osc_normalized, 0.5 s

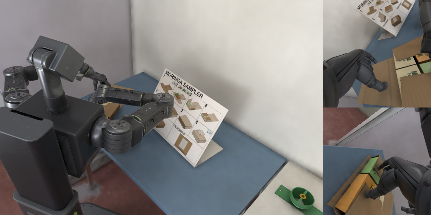R 414 120 850, 40 1 -92, -3 100 -1, 49, tips 12 -2 104, 12 82 104, 5 37 63, -8 34 56, -18 33 50. L 544 146 889, 4 -15 -99, -41 90 -16, 41, tips 13 -3 103, 13 -76 104, 5 -37 62, -8 -33 55, -18 -33 50. Base. Camera -468 -543 1709, 75 25 -62, 34 -94 4

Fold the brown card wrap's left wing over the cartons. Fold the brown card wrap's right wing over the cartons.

[0.003, -0.001, -0.011, 0.005, -0.142, -0.001, -0.17, 0.000, 0.000, 0.000, 0.002, -0.006, 0.004, 0.000, 0.000, 0.000, 0.000, 0.000, 0.000, 0.000, 0.000, 0.000, 0.441, 0.116, -0.094, 0.169, 0.124, 0.532, 0.32, -0.001, -0.064, -0.034, 0.004, 0.058, -0.031, 0.000, 0.000, -0.011, 0.000, -0.003, 0.001, 0.000, 0.000, 0.000, 0.000, 0.000, 0.000]
